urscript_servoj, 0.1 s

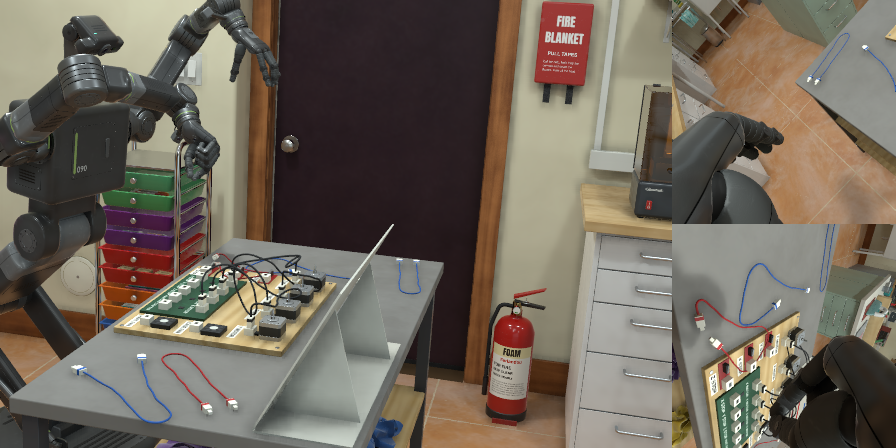R joints 129 10 -104 105 -104 98 -145, 473 -71 1061, 22 -78 -58, 84 45 -30, 0, tips 13 41 124, 17 50 125, 6 45 63, -10 43 56, -22 42 51. L joints 4 136 39 99 123 -77 35, 407 262 1262, 0 0 -100, -100 0 0, 96, tips 15 12 123, 21 -106 124, 4 -106 125, -13 -107 122, -28 -104 102. Torso joints 231. Base. Camera 1751 -1757 1498, -45 86 -25, 88 48 5
servoj([2.2598, 0.1750, -1.8208, 1.8285, -1.8136, 1.7141, -2.5311]) # right
rq_move(255) # right
set_thumb([0.013, 0.041, 0.124]) # right
set_index([0.017, 0.050, 0.125]) # right
set_middle([0.006, 0.045, 0.063]) # right
set_ring([-0.010, 0.043, 0.056]) # right
set_little([-0.022, 0.042, 0.051]) # right
servoj([0.0661, 2.3801, 0.6855, 1.7245, 2.1514, -1.3368, 0.6126]) # left
rq_move(0) # left
set_thumb([0.015, 0.012, 0.123]) # left
set_index([0.021, -0.106, 0.124]) # left
set_middle([0.004, -0.106, 0.125]) # left
set_ring([-0.013, -0.107, 0.122]) # left
set_little([-0.028, -0.104, 0.102]) # left
set_torso([0.231])
set_base([0.000, 0.000, 0.0000])

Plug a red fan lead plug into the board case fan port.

servoj([2.2596, 0.1824, -1.8222, 1.8341, -1.8159, 1.7113, -2.5319]) # right
set_thumb([0.016, 0.051, 0.121]) # right
set_index([0.018, 0.041, 0.121]) # right
set_ring([-0.010, 0.044, 0.056]) # right
set_little([-0.022, 0.042, 0.052]) # right
servoj([0.0624, 2.3877, 0.6888, 1.7231, 2.1543, -1.3343, 0.6169]) # left
set_base([0.000, 0.002, 0.0011])
